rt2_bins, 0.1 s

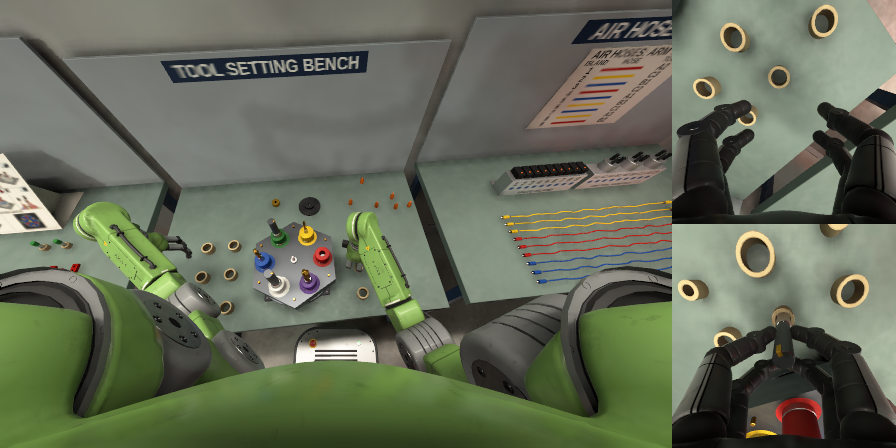R 392 -71 79, 0 0 -100, -97 26 0, 11, tips 18 -14 146, 18 13 146, -18 7 142, -18 -5 142. L 360 535 161, 0 0 -100, -71 71 0, 71, tips 18 43 146, 18 -43 147, -18 -43 147, -18 43 147. Base. Head 0 60. Camera 99 2 856, 50 0 -87, 0 -100 0

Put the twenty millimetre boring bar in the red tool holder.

0 129 128 129 128 128 128 255 128 129 128 128 127 128 128 128 128 128 130 128 128 128 128 128 128 128 112 128 128 128 128 128 128 128 128 128 128 128 128 128 128 128 128 128
